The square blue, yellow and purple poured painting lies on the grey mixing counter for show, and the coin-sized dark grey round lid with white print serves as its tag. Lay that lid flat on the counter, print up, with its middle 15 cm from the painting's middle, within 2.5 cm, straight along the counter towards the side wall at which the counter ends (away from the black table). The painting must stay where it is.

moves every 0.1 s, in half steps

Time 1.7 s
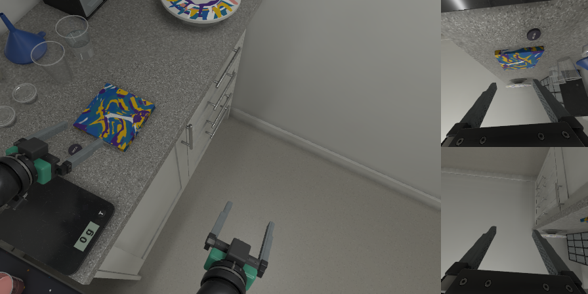C565 R528648283536554576410500543080e480628183 L437648326536554576410500543080e390628225

hold
R500494500 L500496500
R500482500e500482500 L500482500e500482500
R500464500e500464500 L500464500e500464500
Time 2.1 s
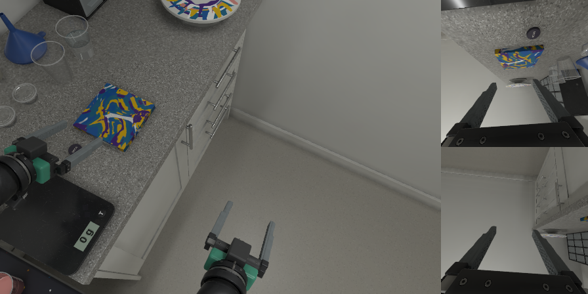C565 R528647283536554576410500543080e480627183 L437647326536554576410500543080e390627226

R500448500e500450500 L500448500e500450500
R500440500e500448502 L500440500e502448502
R500444500e500450502 L500442500e500450502
R500448500e500452502 L500448500e500452502
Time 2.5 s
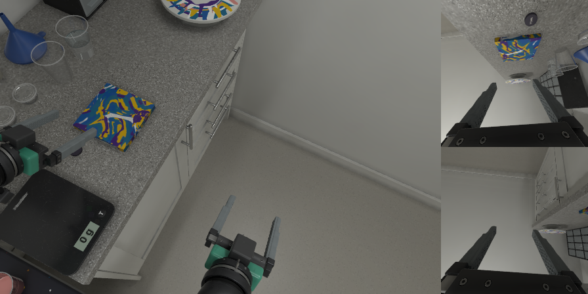C565 R528636283536554576410500543080e480618183 L437637326536554576410500543080e390618226

R500454500e500452500 L500454500e500452500
R500458500e500452498 L500458500e500452498
R500472500e498458498 L500472500e498458498
hold
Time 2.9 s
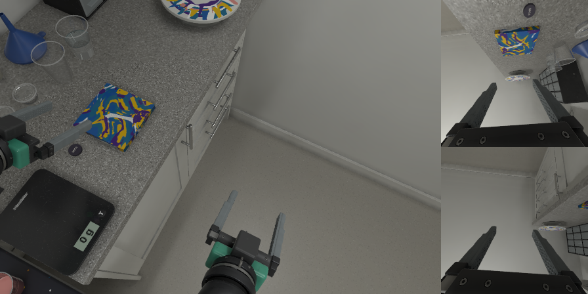C565 R528628283536554576410500543080e480609183 L437629326536554576410500543080e390609226

hold
hold
hold
hold
L486518502496498502474
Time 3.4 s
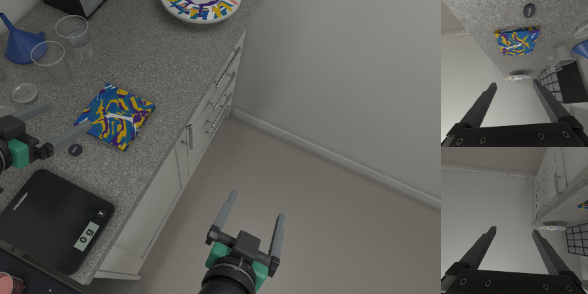C565 R528629283536554576410500543080e480608182 L437629326536554576410500543080e389608225

L472542504490496504500
L456570506484494506500
L450586508478494510500
L450598508474492512500
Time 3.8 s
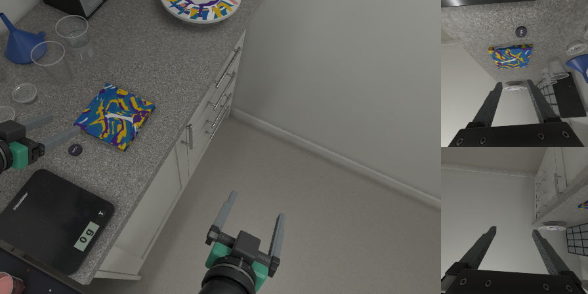C565 R528628283536554576410500543080e480608182 L431640327532562572409500540054e388608227

L456600508470492512500
L466598506468492512500
L474594504468492514500
L484582502470494512500
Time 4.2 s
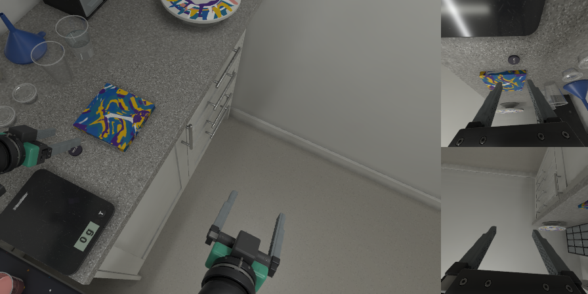C565 R528628283536554576410500543080e480608182 L423661328522579558406500535054e390605235

L490568502474494510500
L494550502480496508500
L498536500486498506500
L500520498
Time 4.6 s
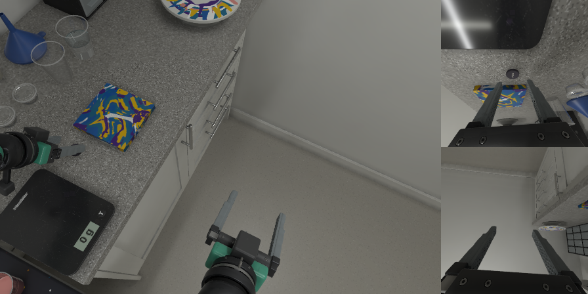C565 R528628283536554576410500543080e480608182 L422670329517586549406500533054e393599244

L500510498496500502500
L500504500
hold
hold
hold
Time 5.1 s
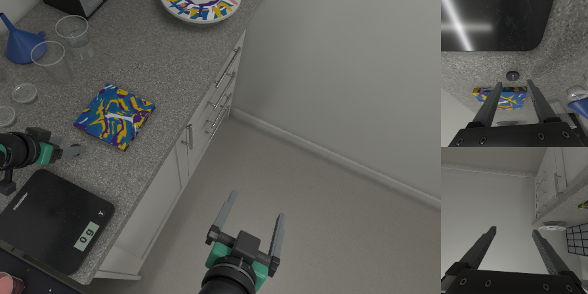C565 R528628283536554576410500543080e480608182 L422671329516587547406500533054e393598245

L502508502
L504516504500498498500
L504520504
L502520502
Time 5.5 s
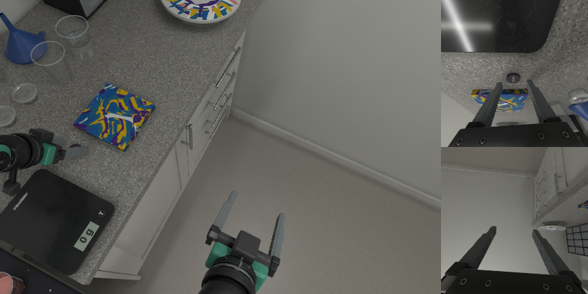C565 R528628283536554576410500543080e480608182 L423674329517586547405501533054e394597247

L500516498
L500510500
hold
hold
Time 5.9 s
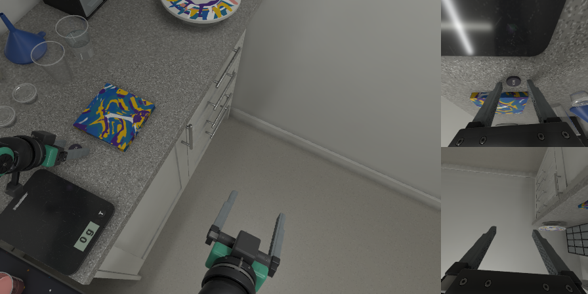C565 R528628283536554576410500543080e480608182 L423676329517586547405501533054e394595248

hold
L500500500500500500460
L500500500500500500460
L500500500500500500460
L500500500500500500460
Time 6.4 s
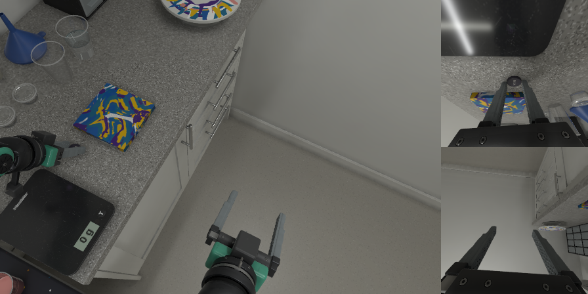C565 R528628283536554576410500543080e480608182 L423676329517586547405501533032e394595248

L500500500500500500468
hold
L500498500
L500484500502500500500
L500468500504500498500
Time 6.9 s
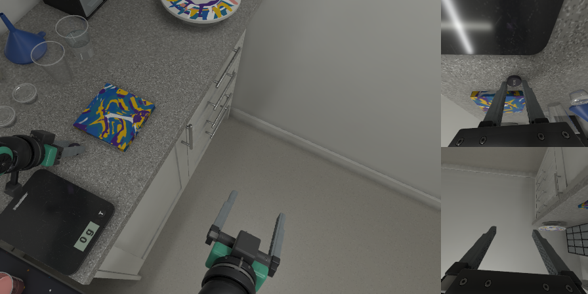C565 R528628283536554576410500543080e480608182 L423674329517586548405500533032e394596247

L500454498508500498500
L500450498508500498500
L500462498506500498500
L500476502504500498500
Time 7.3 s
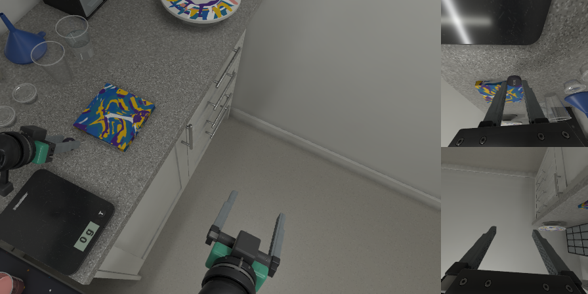C565 R528628283536554576410500543080e480608182 L423666329518584552405500533032e392601241

L500490502
hold
hold
hold
B506499500
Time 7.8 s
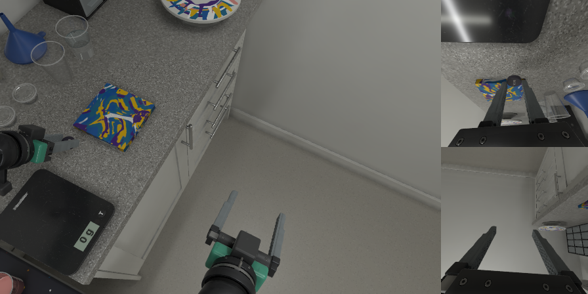C565 R528629283536554576410500543080e480608182 L423665329518583552405500533032e392601241

B517498500
B531496500
B542495500
B551494500
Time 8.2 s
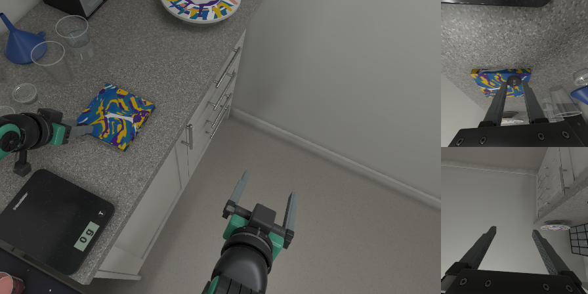C565 R535628295536554576410500543080e486608192 L431665341518583552405500533032e398601251

B557493501
B562492501
B564492500
B564492500
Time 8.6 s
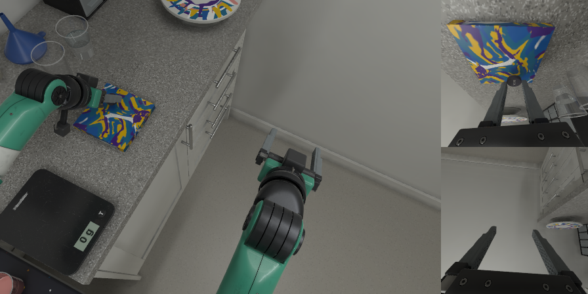C565 R548628315536554576410500543080e500608215 L443665361518583552405501532032e412601273

B560493500
B554494501
B546494501
B537495500
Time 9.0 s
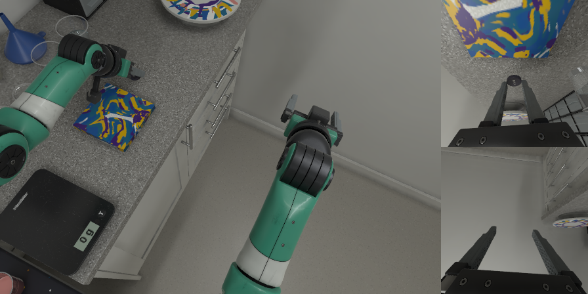C565 R562628338536554576410500543080e513608235 L457665384518583552405500532031e425601293

B525497500
B512499500
hold
hold
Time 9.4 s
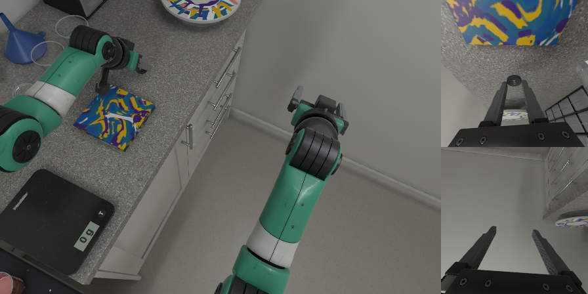C565 R565628342536554576410500543080e517608241 L460665388518583552405500532031e429601299

hold
hold
L500502500
L502518498496500502500
L504536498494502504500
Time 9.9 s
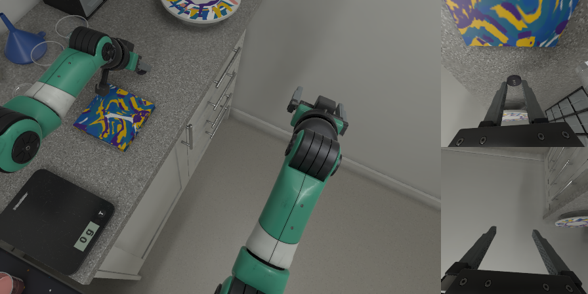C565 R564628341536554576410500543080e517608241 L460665387518583552405500532031e429601299

L504546498492502504500
L502544500492502504500
L500534500
L500522500496500500500
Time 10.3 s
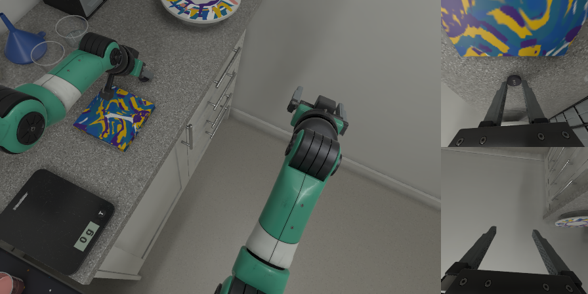C565 R564628342536554576410500543080e517608241 L460674387517586548406500533031e431596305

L500512498
L500506500
hold
hold
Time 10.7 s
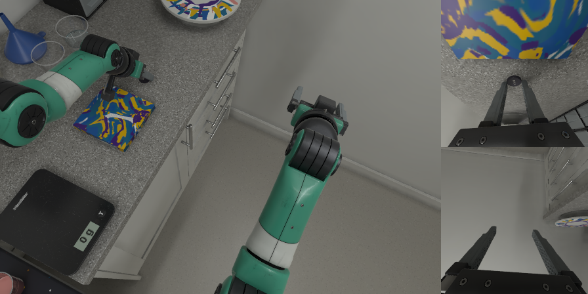C565 R564628342536554576410500543080e517608241 L460676387517587547406500533031e432595307

hold
L500502498500500500523
hold
hold
hold
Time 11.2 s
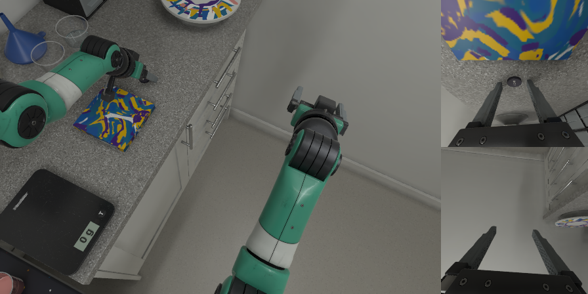C565 R564628342536554576410500543080e517608241 L460676387517587547406500533054e432595306

L500500500
hold
L500494498502500500500
L498482494506500500500
L494464484512500498500
L490444472518500494500
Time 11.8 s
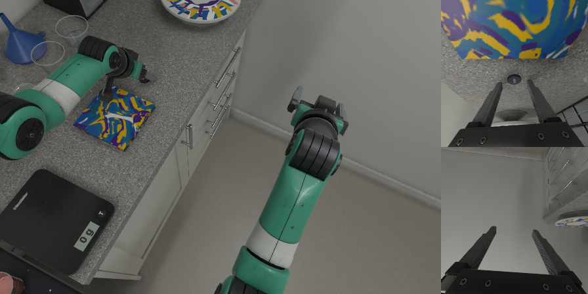C565 R564628342536554576410500543080e517608241 L460674386517585549406500533054e430599301

L486432460524500492526
L484428452526500490500
L484434452524502492500
L486444458520502492500
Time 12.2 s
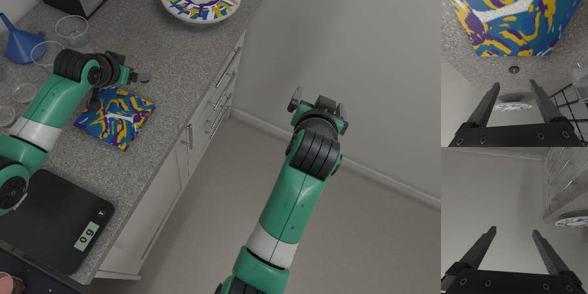C565 R564628342536554576410500543080e517608241 L457660378522575562406500533073e423609282

L490460470516500494500
L494476482510500496500
L496488492
hold
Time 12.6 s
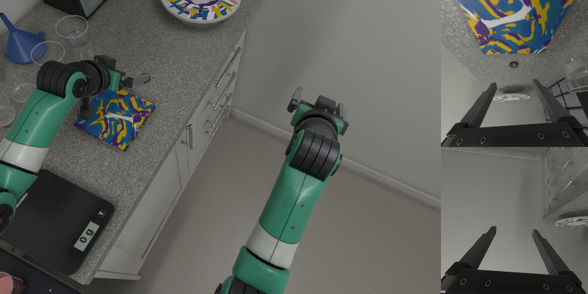C565 R564628342536554576410500543080e517608241 L456654373524570567406500534080e421611275

hold
hold
hold
hold
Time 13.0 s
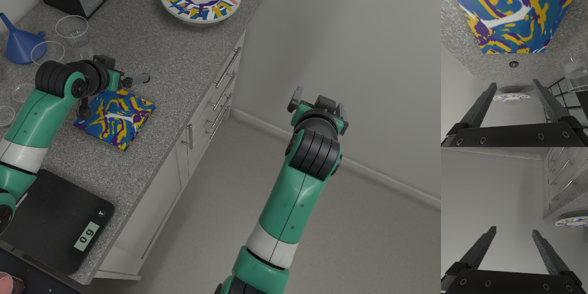C565 R564628342536554576410500543080e517608241 L455654373524570567406500534080e420611275

hold
hold
hold
hold
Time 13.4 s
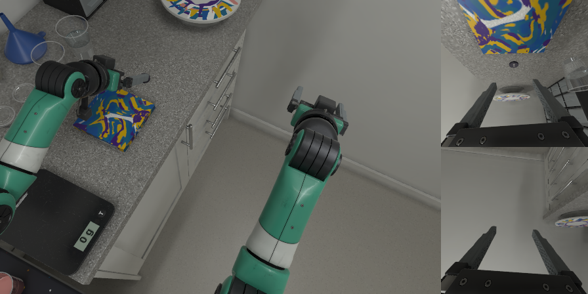C565 R564628342536554576410500543080e517608241 L455654373524570567406500534080e420611275

done
